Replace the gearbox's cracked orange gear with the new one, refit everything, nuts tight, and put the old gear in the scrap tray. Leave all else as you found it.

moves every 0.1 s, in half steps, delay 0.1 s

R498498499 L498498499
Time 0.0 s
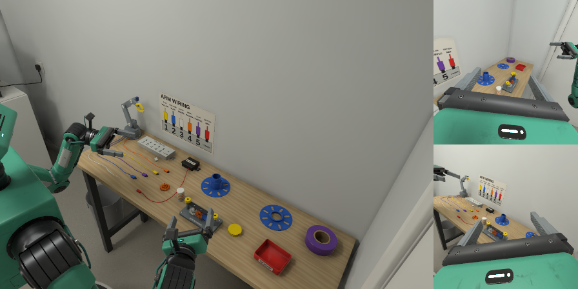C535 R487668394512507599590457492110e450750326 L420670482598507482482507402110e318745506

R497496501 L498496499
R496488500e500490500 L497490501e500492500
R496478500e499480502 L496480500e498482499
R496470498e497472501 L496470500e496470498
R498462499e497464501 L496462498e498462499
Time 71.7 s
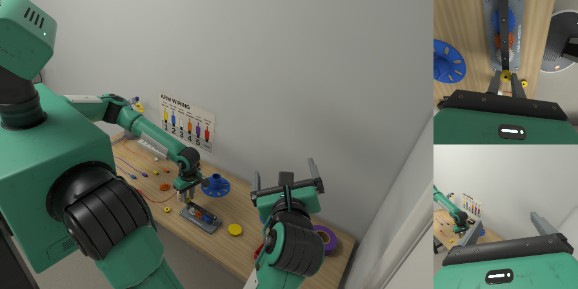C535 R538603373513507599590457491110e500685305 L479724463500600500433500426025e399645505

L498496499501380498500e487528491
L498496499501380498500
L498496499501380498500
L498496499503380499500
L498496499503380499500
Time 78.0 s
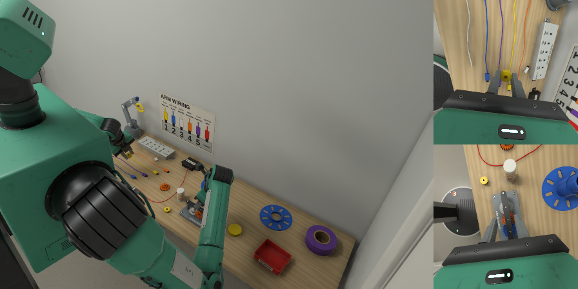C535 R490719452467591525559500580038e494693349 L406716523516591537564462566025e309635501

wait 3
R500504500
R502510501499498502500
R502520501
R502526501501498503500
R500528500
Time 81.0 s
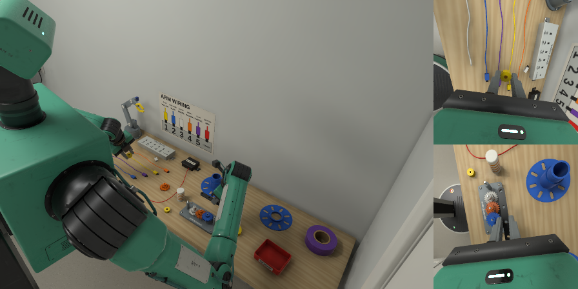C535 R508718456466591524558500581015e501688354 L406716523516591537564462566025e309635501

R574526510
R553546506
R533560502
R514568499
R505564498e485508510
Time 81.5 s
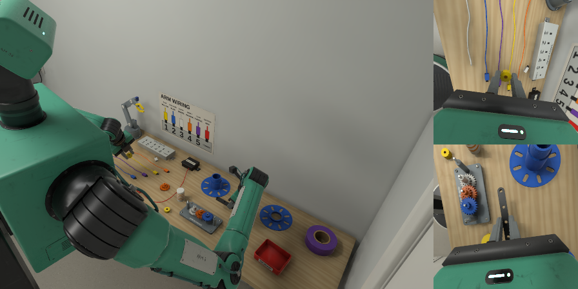C535 R522729458465591524558501581015e506683359 L406716523516591537564462566025e309635501

R501552498
R499536497
R500520496
R500510496
hold
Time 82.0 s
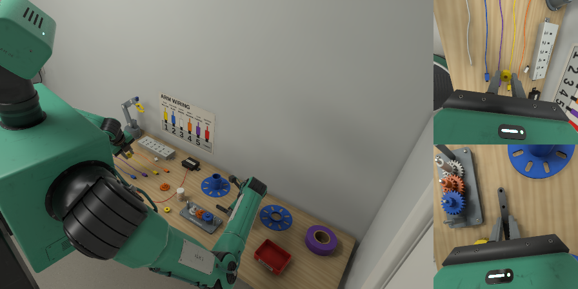C535 R522740458466591524558500581015e504685360 L406716523516591537564462566025e309635501

hold
R499502497500500500515
R499502497500500500514
hold
hold
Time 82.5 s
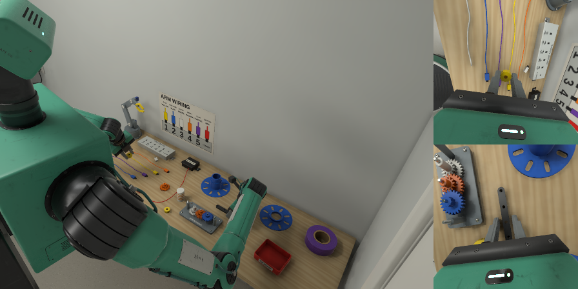C535 R522740458466591524558500581029e504685360 L406716523516591537564462566025e309635501

R501492498
R501480498
R497460496500502500500
R489436494500504500504
R473426487500510500508e493508483
R452432479500518500500
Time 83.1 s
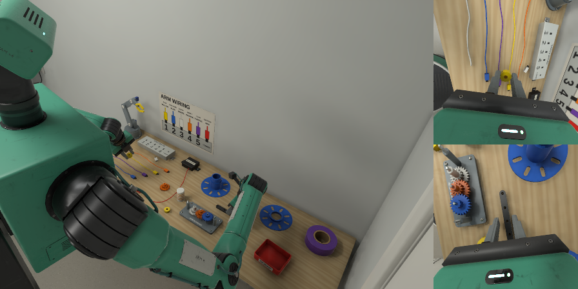C535 R522733458466591525559500580030e505685358 L406716523516591537564462566025e309635501

R432454470500526500509
R421476466500532500500
R419492465499534502500e441538454
R429496471501530503500e440534463
R448498479502520501500
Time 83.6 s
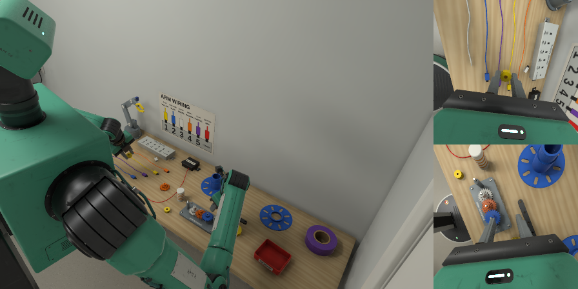C535 R505722451473591531577500564046e496692346 L406716523516591537564462566025e309635501

R471500487500512500500
R486500492
hold
hold
hold
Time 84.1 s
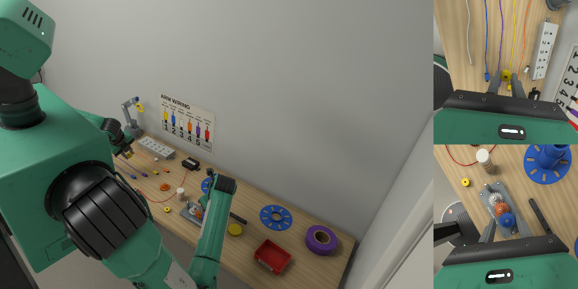C535 R498722448477591534583501556046e489696342 L406716523516591537564462566025e309635501

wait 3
R501504498
R499510497
R499518497
R499524497503502499500
R502526496
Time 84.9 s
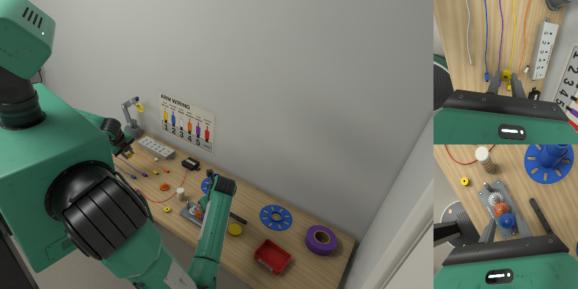C535 R498724448476591534583501556046e489696342 L406716523516591537564462566025e309635501

R500522496
R499514497
R499508497
R501502498
hold
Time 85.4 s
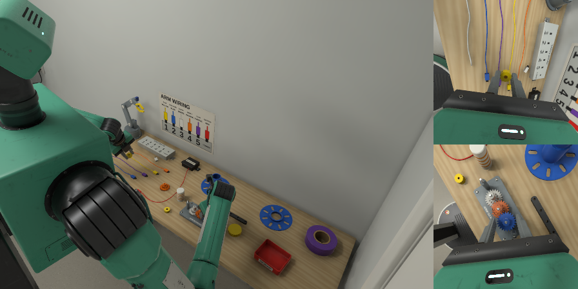C535 R498730448477591535583500555046e488696340 L406716523516591537564462566025e309635501

R499498497500500500461
hold
hold
hold
hold
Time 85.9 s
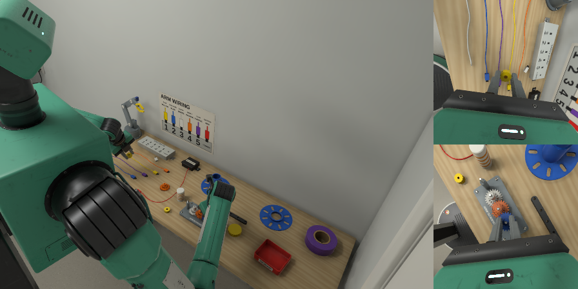C535 R498730448477591535583500555016e488696340 L406716523516591537564462566025e309635501

hold
R501486498e498500508
R501472498e501498510
R499452497e508496511
R501442494e515494510
R506452485e515494501
R512472474e511496488
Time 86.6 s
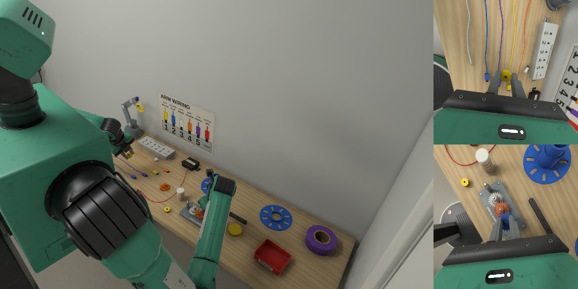C535 R498721448477591535584500555016e489696341 L406716523516591537564462566025e309635501

R520490459e510498469
R528500445e509496455
R533514431e507496440
R533530427e502496433
R531546430e499496436
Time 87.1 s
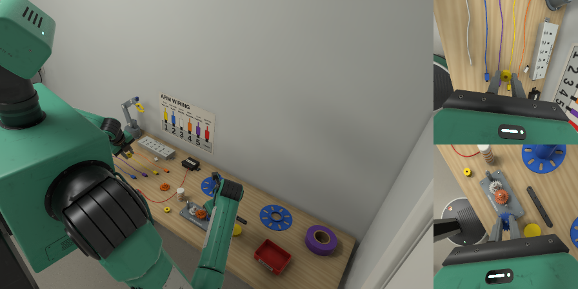C535 R504719437477591535583500555016e491695332 L406716523516591537564462566025e309635501

R528556440e494494444
R521558457e491496461
R514554474e492500477
R506544485e493502492
R501532494e494502499
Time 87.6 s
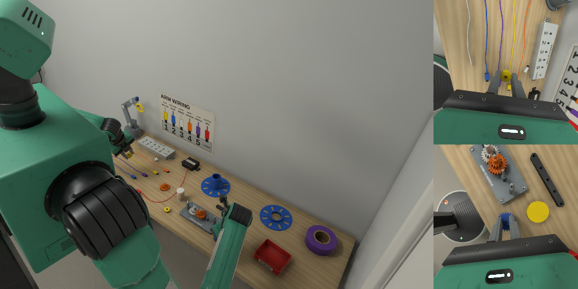C535 R510733424477591535583500555016e490694319 L406716523516591537564462566025e309635501

R499518497e496502503
R499508497
hold
hold
R499502497500498500516
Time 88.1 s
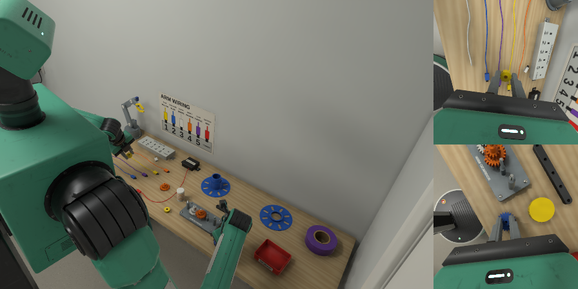C535 R510737423477591535584500555016e489695318 L406716523516591537564462566025e309635501

hold
R501498498500500500500
hold
L499498497
R498488499
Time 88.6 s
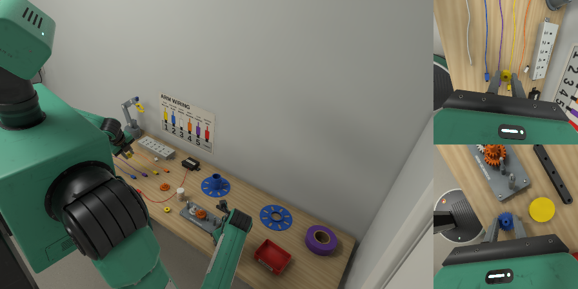C535 R510738423477591535583500555032e489695318 L406716523516591537564462566025e309635501

R497472501500500500503
R492446511
R481428526500500500505e510500533
R466428550e504506556
R453440570500500500506e499508577
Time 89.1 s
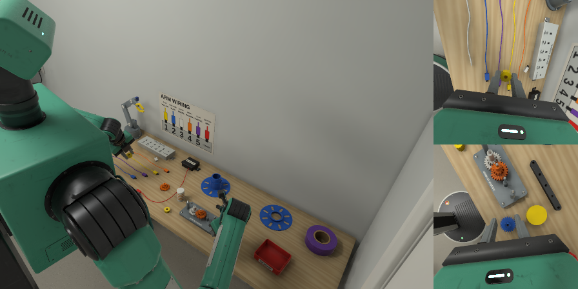C535 R508726427477591535583500555040e491694321 L406716523516591537564462566025e309635501

R444462586e494510587
R442484591e485508587
R447498581e481506576
R456504565e481504560
R472508539502500501500
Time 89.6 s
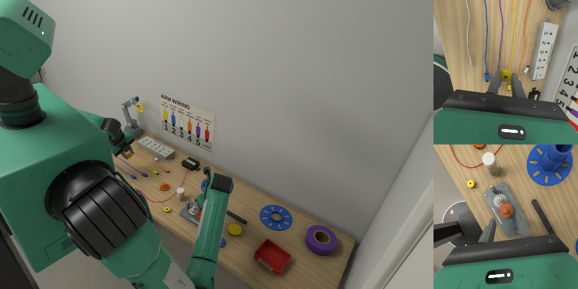C535 R494720449477591534583500555046e488696341 L406716523516591537564462566025e309635501

R486508517
R495504504
hold
R501498498
hold
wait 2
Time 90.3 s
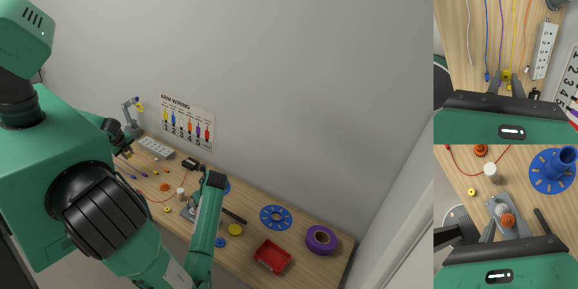C535 R491722453477591535583500555046e486697346 L406716523516591537564462566025e309635501

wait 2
R500504496
R500510496
R500522496
R502528496
R502530496
R501526498501500498500
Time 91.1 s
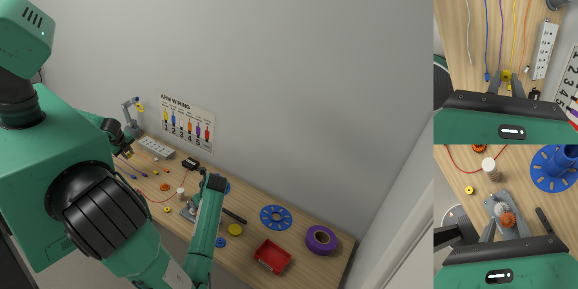C535 R491726453476591535583500556046e486697345 L406716523516591537564462566025e309635501

R499516497
R499508497
hold
hold
R499498497500500500460
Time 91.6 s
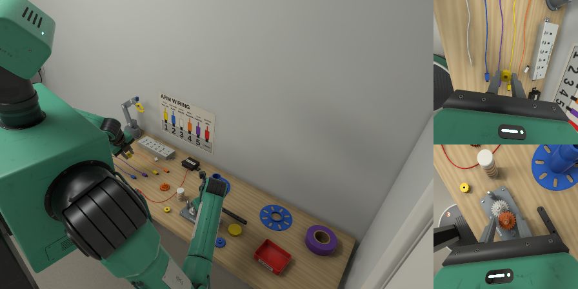C535 R491730453477591535583500555046e485697344 L406716523516591537564462566025e309635501

R499498497500500500460
R499498497500500500460
R501498498500500500478
hold
hold
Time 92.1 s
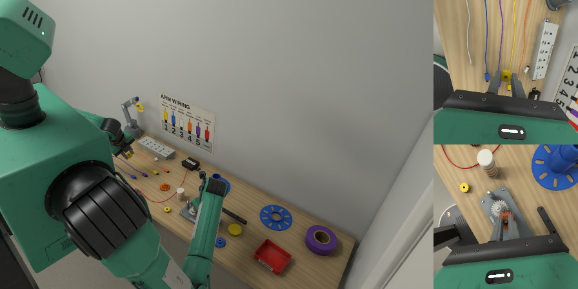C535 R491730453477591535583500555012e485697344 L406716523516591537564462566025e309635501

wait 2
R499492497e494502506
R499484497
R499470497
R499458497
R499454497
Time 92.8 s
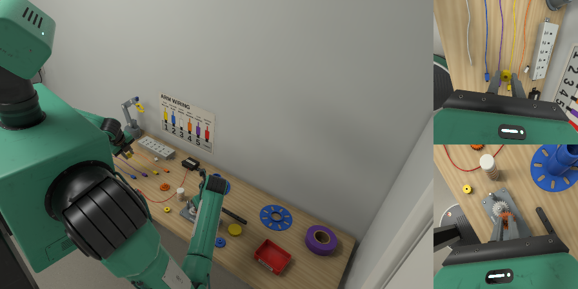C535 R491727453477591535583500556012e485697345 L406716523516591537564462566025e309635501

R502458496
R508472493
R513484489e503498499
R514492487
R510496490
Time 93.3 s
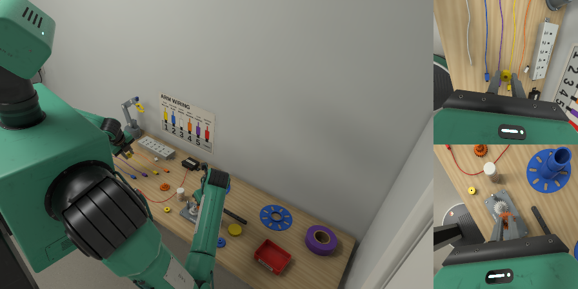C535 R493719451477591535583500555012e488696346 L406716523516591537564462566025e309635501

hold
hold
hold
R507494492500504500500
R518490484500508500500
R539482471498518499500
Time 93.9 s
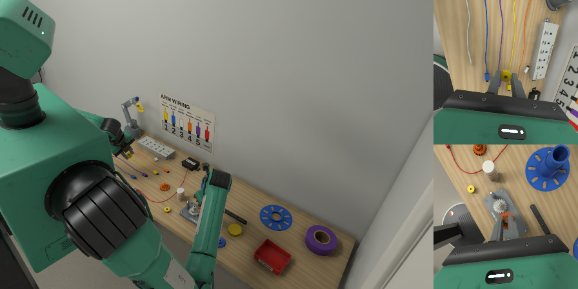C535 R494718451477591535584500555012e488696345 L406716523516591537564462566025e309635501

R557476458496528500500e530490471
R575476445494536499500e542484457
R592482436494542499500e533486452
R596488432496544498500e517492452
R596494432496546498500e507496454
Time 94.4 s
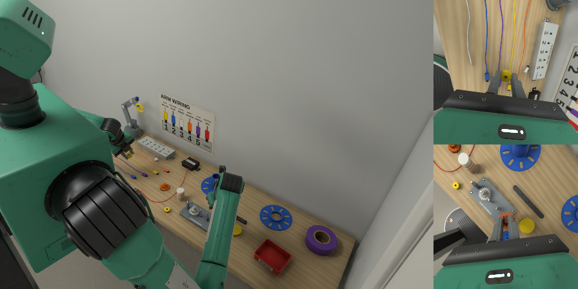C535 R510713440487592536595501531012e494694335 L406716523516591537564462566025e309635501

R596500432499546497500e503496456
R596504432499546497500e498498458
R597516430502546496500e492498459
R598526433504546497500e488500464
R595538433505546498500e484502466
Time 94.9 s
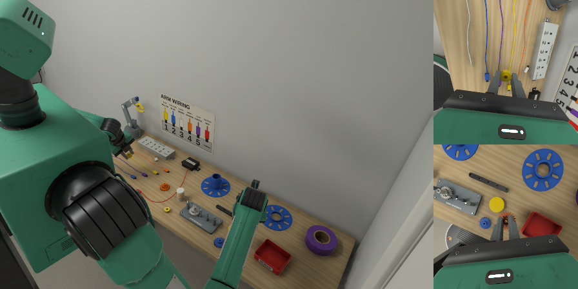C535 R536714422504593537600500490012e495693323 L406716523516591537564462566025e309635501

R593542434505544498500e485504474
R579538443506538497500e485504481
R563530455506530497500e488502489
R540516472504520497500
R519508485501510498500
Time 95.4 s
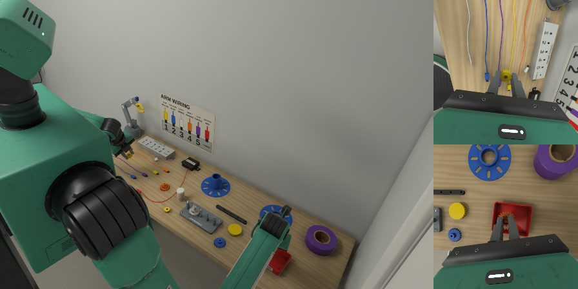C535 R558724408518591537590500456012e491693317 L406716523516591537564462566025e309635501

R506502494
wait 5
R498498499
hold
R498498499
hold
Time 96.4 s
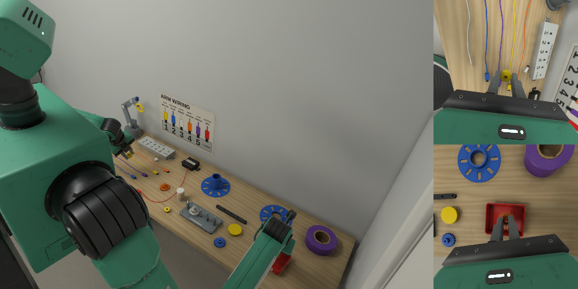C535 R560725406521591537588500452012e490693316 L406716523516591537564462566025e309635501

hold
R498506499
R498514499
R498526499
R500532500499502502500
R500534500
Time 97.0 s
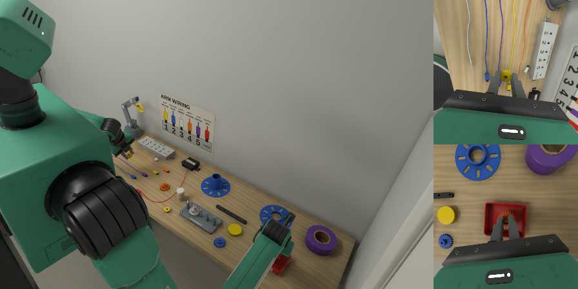C535 R560729406520591537588500452012e490694316 L406716523516591537564462566025e309635501

R499528497
R499518497
R498508499
R498502499
hold
